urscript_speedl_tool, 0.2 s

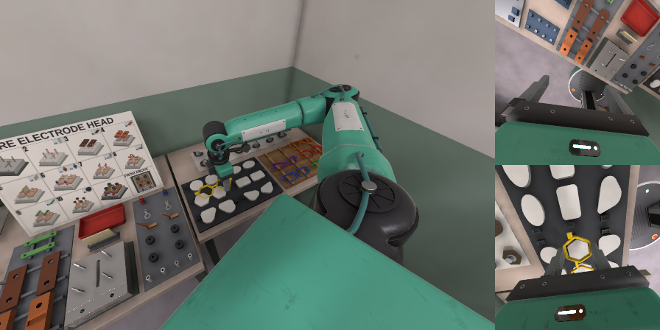R -88 524 424, 1 100 0, 49 0 -87, 52. L -484 293 6, 0 100 0, 65 0 76, 110. Base. Head -49 45. Camera 583, 0 71 70, 100 0 0

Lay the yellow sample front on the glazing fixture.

speedl(in_tool([-0.080, 0.019, 0.052, 0.00, 0.00, 0.00]), a=5) # right
rq_move(157) # right
speedl(in_tool([0.001, -0.002, 0.001, 0.00, 0.00, 0.00]), a=5) # left
rq_move(0) # left
set_base([0.000, 0.000, 0.00])
set_head([0.00, 0.00])
